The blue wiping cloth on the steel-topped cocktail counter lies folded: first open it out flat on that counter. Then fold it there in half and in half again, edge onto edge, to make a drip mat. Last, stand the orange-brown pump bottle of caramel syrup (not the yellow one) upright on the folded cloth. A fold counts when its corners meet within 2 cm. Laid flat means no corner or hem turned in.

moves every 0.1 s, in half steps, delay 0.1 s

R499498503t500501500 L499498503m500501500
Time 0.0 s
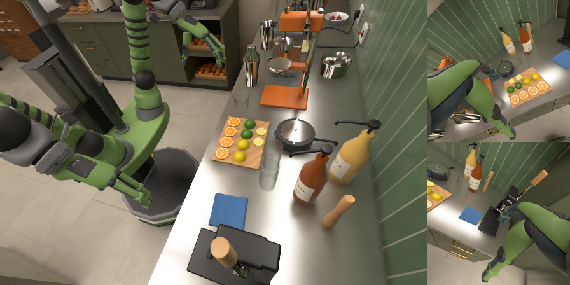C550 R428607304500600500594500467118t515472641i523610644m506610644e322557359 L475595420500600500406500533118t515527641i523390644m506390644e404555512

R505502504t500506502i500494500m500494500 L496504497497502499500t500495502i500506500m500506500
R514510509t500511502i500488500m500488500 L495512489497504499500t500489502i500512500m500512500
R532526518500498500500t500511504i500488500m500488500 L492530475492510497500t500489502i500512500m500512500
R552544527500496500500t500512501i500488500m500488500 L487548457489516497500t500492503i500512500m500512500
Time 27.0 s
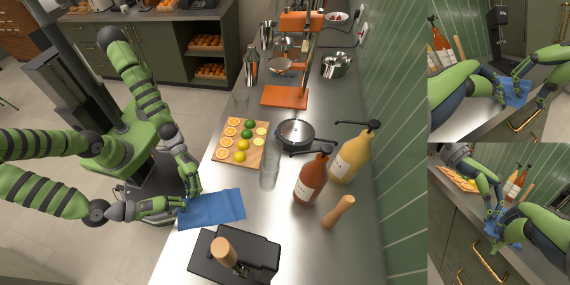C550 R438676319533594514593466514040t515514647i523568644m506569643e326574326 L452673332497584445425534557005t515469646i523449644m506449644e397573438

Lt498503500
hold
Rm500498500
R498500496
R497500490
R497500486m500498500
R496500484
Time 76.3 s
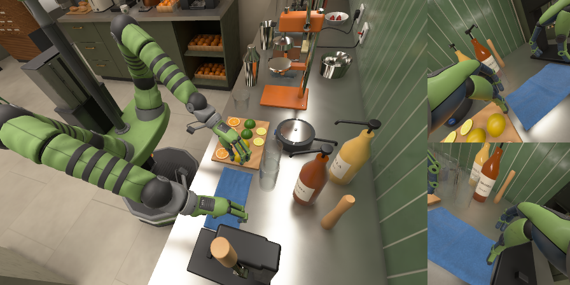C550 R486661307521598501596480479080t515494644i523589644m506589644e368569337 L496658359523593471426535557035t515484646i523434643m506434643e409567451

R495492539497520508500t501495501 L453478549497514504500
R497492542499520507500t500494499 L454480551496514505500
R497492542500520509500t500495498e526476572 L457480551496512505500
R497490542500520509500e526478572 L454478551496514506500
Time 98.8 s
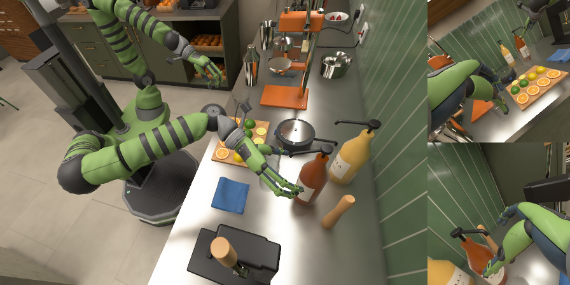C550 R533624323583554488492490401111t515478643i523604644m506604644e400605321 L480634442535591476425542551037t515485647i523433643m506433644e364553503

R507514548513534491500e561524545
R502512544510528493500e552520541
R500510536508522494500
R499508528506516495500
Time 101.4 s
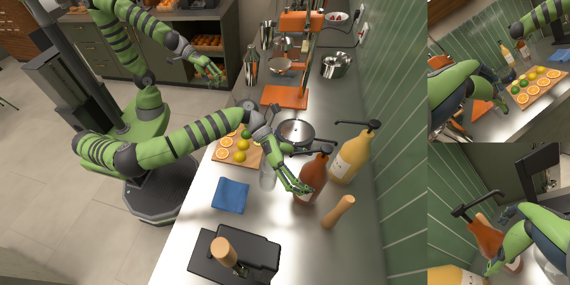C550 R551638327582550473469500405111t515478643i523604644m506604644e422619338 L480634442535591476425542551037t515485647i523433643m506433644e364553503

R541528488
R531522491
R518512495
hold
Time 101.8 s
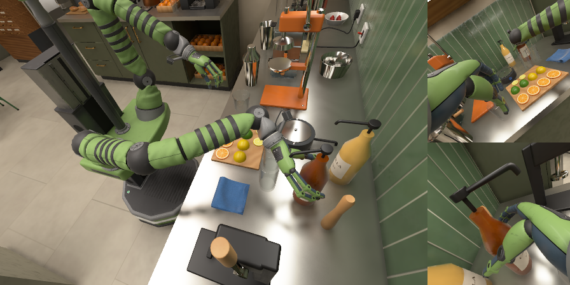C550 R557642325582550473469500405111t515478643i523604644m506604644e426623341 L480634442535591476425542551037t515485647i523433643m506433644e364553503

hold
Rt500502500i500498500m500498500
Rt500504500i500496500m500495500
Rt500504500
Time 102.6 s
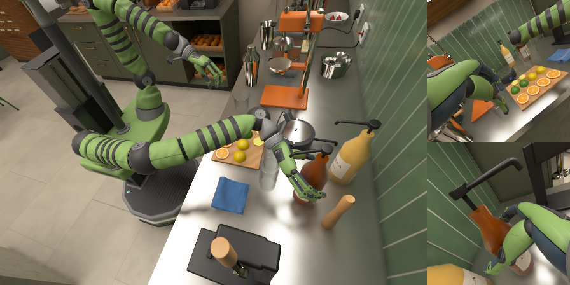C550 R557643325582550473469500405096t515485644i523597644m506595644e427624342 L480634442535591476425542551037t515485647i523433643m506433644e364553504

Ri500496500m500495500
Ri500496500m500495500
Rt500505498i500496500m500495500
Ri500496500m500495500
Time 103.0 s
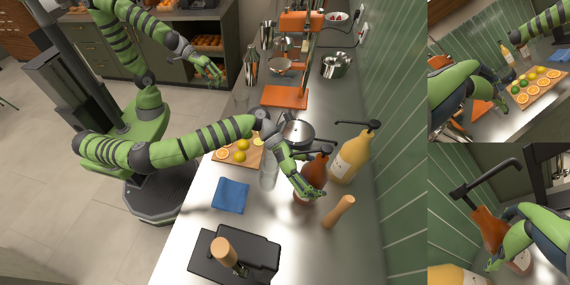C550 R557643325582550473469500405091t515485645i523593644m506590644e427624342 L480634442535591476425542551037t515485647i523433643m506433644e364553504

Rt500504499i500496500m500495500
Rt500501502i500495500m500499500
R498500496i500495500m500499499
Ri500495500
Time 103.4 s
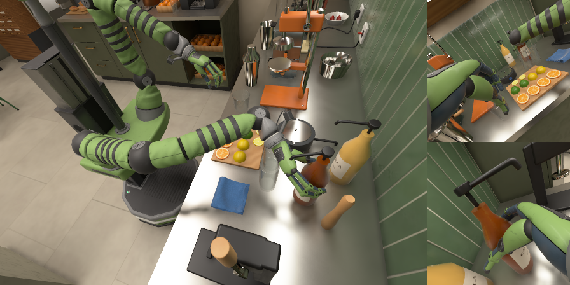C550 R557643325582550473469500405087t515485645i523587644m506588644e427624342 L480634442535591476425542551037t515485647i523433643m506433644e364553503

Ri500495500
Ri500495500
Ri500495500
Ri500495500
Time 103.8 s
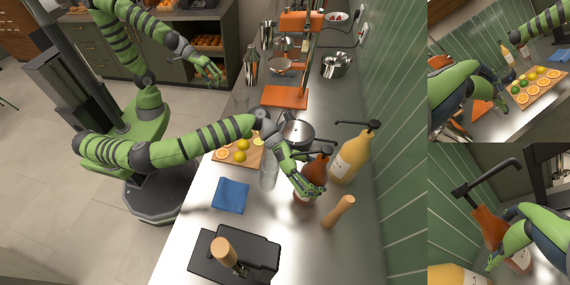C550 R557643325582550473469500405085t515484645i523581644m506588644e427624342 L480634442535591476425542551037t515485647i523433643m506433644e364553504

Rt500503501i500499500
Rt500516504i499493499m500495500
Rt500530506i499484497m500491499
Rt501539505i498477494m500488498
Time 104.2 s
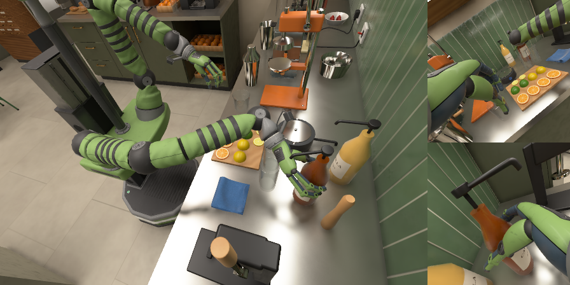C550 R557643325582550473469500405079t515489646i523580644m506586644e427624342 L480634442535591476425542551037t515485647i523433643m506433644e364553504

Rt501533503i498475493m500489497
Rt500528503i498473493m500487497
hold
Rt500527503
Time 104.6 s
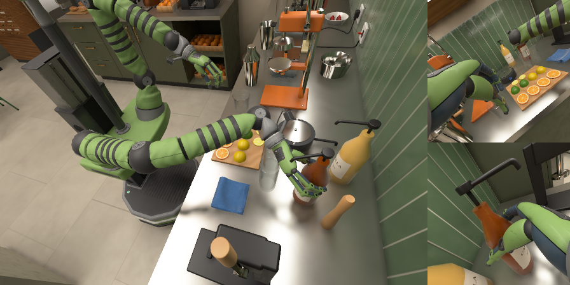C550 R557643325582550473469500405074t515496648i524583645m506588644e427624342 L480634442535591476425542551037t515485647i523433643m506433644e364553503

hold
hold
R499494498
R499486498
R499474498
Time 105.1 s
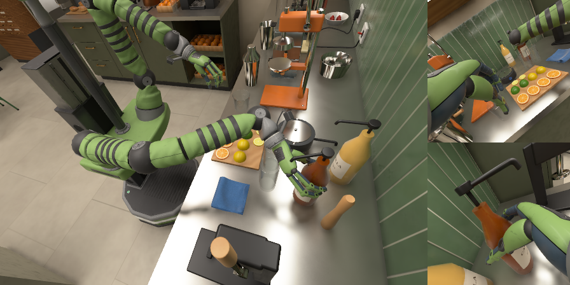C550 R557642325582550473469500405072t515498648i524582645m507588644e427624343 L480634442535591476425542551037t515485647i523433643m506433644e364553504

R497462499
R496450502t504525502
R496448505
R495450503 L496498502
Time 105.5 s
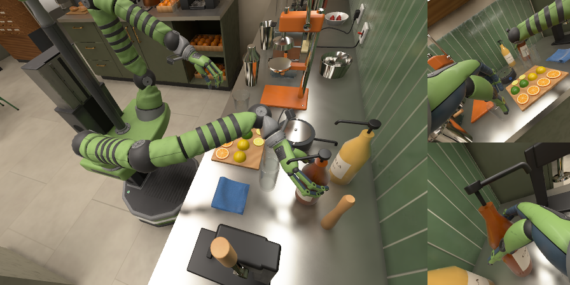C550 R558638324582550473469501405070t512499648i524581644m506587644e427622344 L480634441535591476425542551037t515485647i523433643m506433644e364553504

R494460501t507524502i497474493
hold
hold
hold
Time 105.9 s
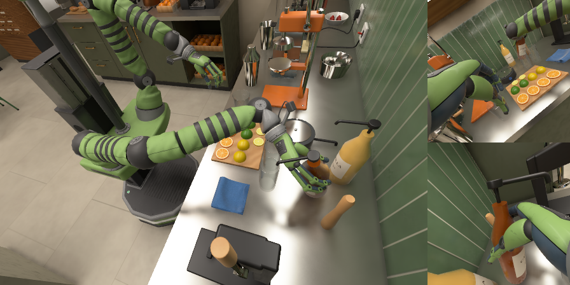C550 R557633324582550473469500405068t514500648i523578644m506587644e427620345 L480635441535591476425542551037t515485647i523433643m506433644e364553503

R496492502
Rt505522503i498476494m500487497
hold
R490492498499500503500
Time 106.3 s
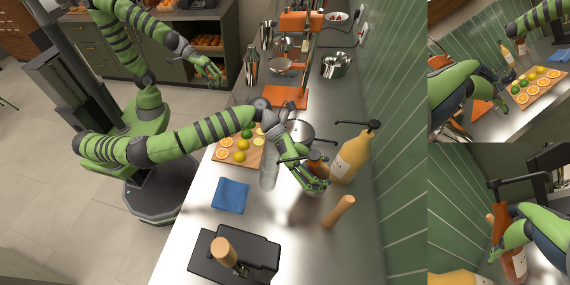C550 R557633324582550473469500405068t514500648i523579644m506586644e427620345 L480635441535591476425542551037t515485647i523433643m506433644e364553503

R484490490498500505500
R473488478494500510500
R460484466493500513500
R449482457490500516500
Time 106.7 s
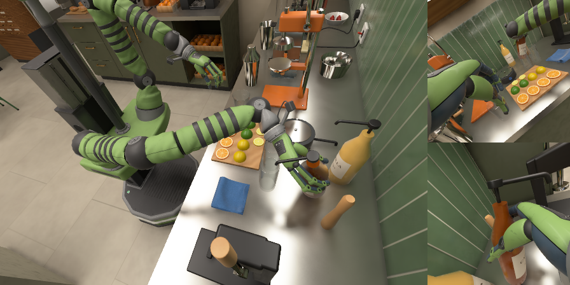C550 R556633323581551473469498405065t515502648i523578644m506586644e426619343 L480635441535591476425542551037t515485647i523433643m506433644e364553503

R438480453489500517500
R431480457488498520500e451474444
R425482464488496520500e447472442
R420484471489494519500e440470441
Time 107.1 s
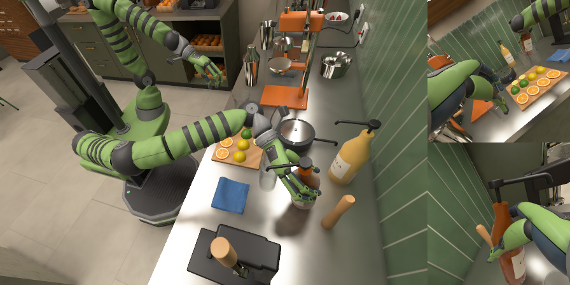C550 R546631315576557469470489405065t515502649i523578644m506586644e419614335 L480635441535591476425542551037t515485647i523433643m506433644e364553503

R417486479489494517500e437462447
R415488488490494516500
R415488496491494514500
R414490508494494510500
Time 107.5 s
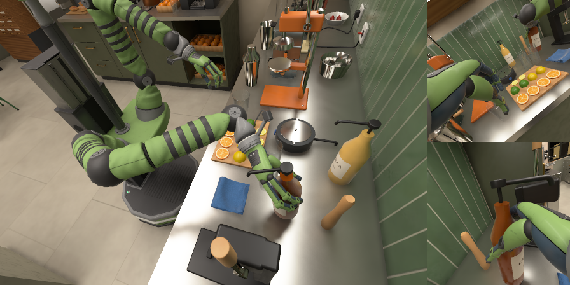C550 R533630311572562468475480405065t516501649i523578644m506585644e408608325 L480634441535591476425542551037t515485647i523433643m506433644e364553503

R415492519496494506500
R418492529500492504500t501519502i498477494
R419494535e440470475
R422496540499494503500
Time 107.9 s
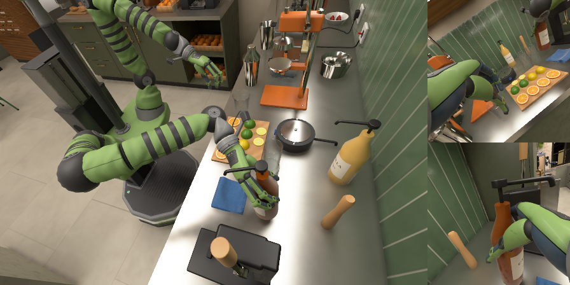C550 R517630314571564469480477405064t515501649i522577644m506584644e393600318 L480635441535591476425542551037t515485647i523433643m506433644e364553503

R427500546499494503500
R433502553
R435504558501496502500
R442504557501496502500i499480495m500490498e477484498
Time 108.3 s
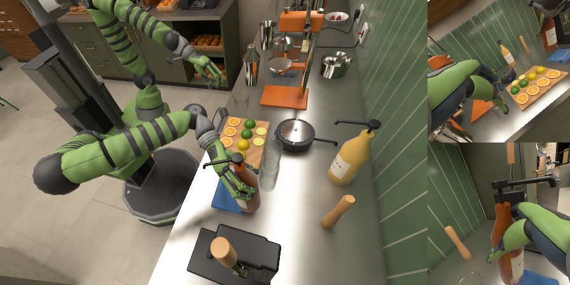C550 R505631321572564471483476404063t515502649i522576644m506584644e385595316 L480634441535591476425542551037t515485647i523433643m506433644e364553503

R448502552e481488498
R461500538e488492499
R473498525501498502500e492492502
R485496514e495494503
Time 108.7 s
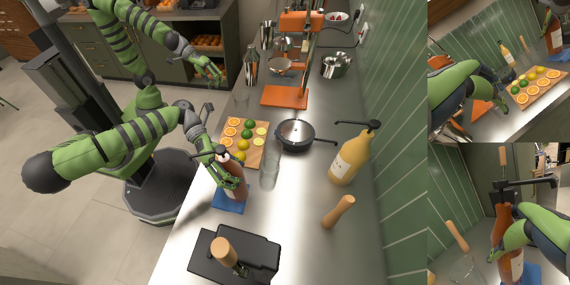C550 R498632329572564473484477404063t515502649i522576644m505584645e383594316 L480634441535591476425542551037t515485647i523433643m506433644e364553503

hold
hold
R497492504499500503500
hold
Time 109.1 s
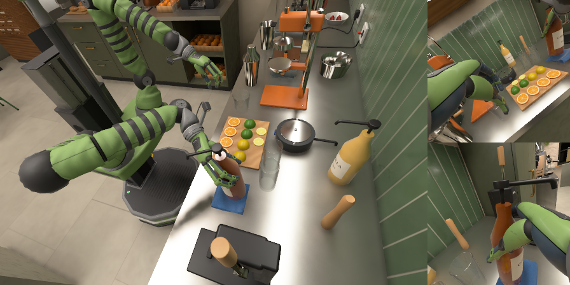C550 R496633331572564474485477404063t515502649i522576644m505584645e382594316 L480635441535591476425542551037t515485647i523433643m506433644e364553503

hold
R496494502499500503500
R496496502498500505500
R496498502497500508500
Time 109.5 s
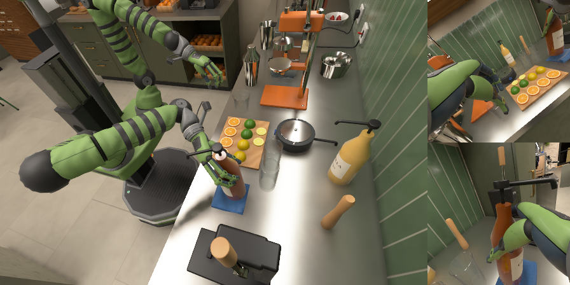C550 R496633330571565473485477404063t515502649i522576644m505584645e383593316 L480634441535591476425542551037t515485647i523433643m506433644e364553503

R496500505497500513500
R496502505497500513500
R496502505498500514500
R497504504497500513500
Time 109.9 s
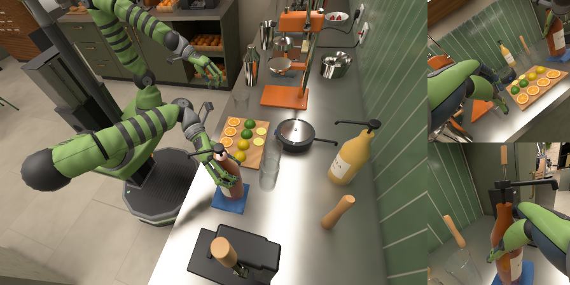C550 R496634331568568473487475404063t515502649i522576644m505584645e383593317 L480634441535591476425542551037t515485647i523433643m506433644e364553503

R497506504498500510500
R497512504497500508500
R497514504
R497514504
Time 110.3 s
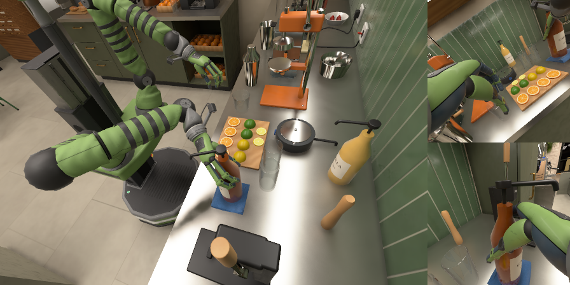C550 R496637331564571472488473404063t515502649i522576644m505584645e385593318 L480634441535591476425542551037t515485647i523433643m506433644e364553503

R497514504499500503500t501518502i499481496
R497510504
R496506502
hold
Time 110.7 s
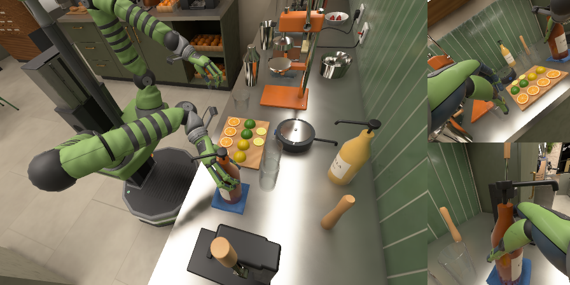C550 R496640331564572472488473405061t514502649i522575644m505583645e386595317 L480634441535591476425542551037t515485647i523433643m506433644e364553503

R498498501
R498498501
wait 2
R498502501500500500500t501514501i499487497m500494498
Rt500505501i500496500m500498500
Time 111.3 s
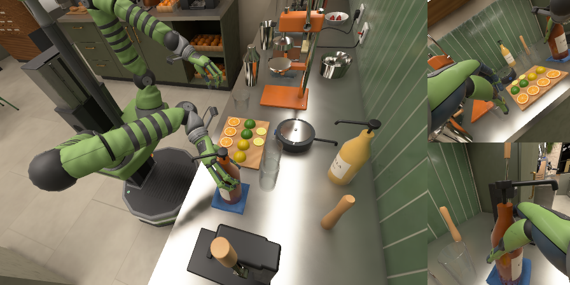C550 R496641331563572472488473405063t514501649i523575644m506583645e386595317 L480634441535591476425542551037t515485647i523433643m506433644e364553503

Rt500501500i500501500m500501500
Rt500500498
Rt500498497i500501499m500501499
Rt500500498i500501499m500502499
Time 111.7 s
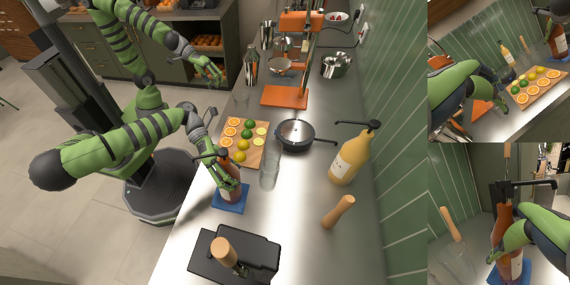C550 R496641331563572472488473404071t515496647i523579644m506586645e386595317 L480634441535591476425542551037t515485647i523433643m506433644e364553503

Rt500500501i500504499m500506499
Rt500490500i499516500m500515499
Rt500479495i499529498m500521498
Rt500476492i500525499m500515499
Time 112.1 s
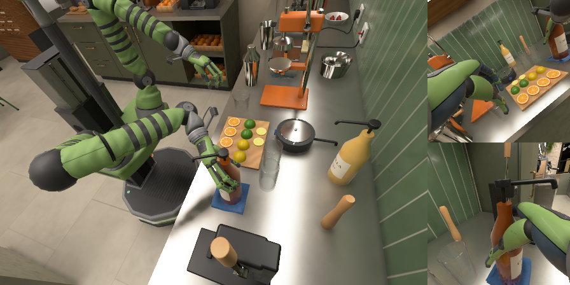C550 R496641331563572472488473404089t515490646i523591644m506598644e386595317 L480634441535591476425542551037t515485647i523433643m506433644e364553503

Rt500487496i501511500m500506500
Ri501500501
hold
hold
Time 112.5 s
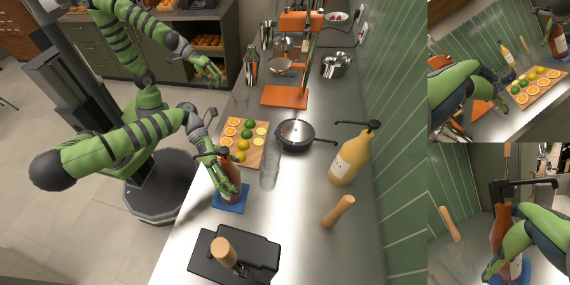C550 R496641331563572472488473405118t515472641i523608644m506608644e386595317 L480634441535591476425542551037t515485647i523433643m506433644e364553503

R496498502t500501501
R489498501t500502501
R479498502
R461498502e475492490
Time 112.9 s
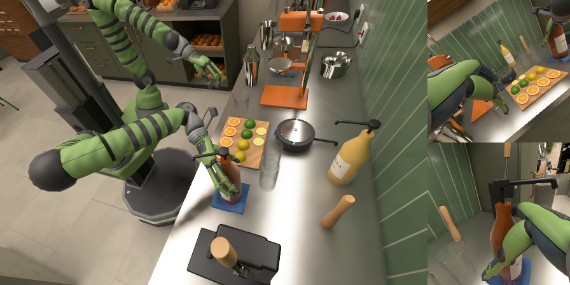C550 R495641331563572472488473405118t515474642i523608644m506608644e385594317 L480634441535591476425542551037t515485647i523433643m506433644e364553503

R445500503e462488488
R433500505e453482488
R426500504e446476492
R424500505
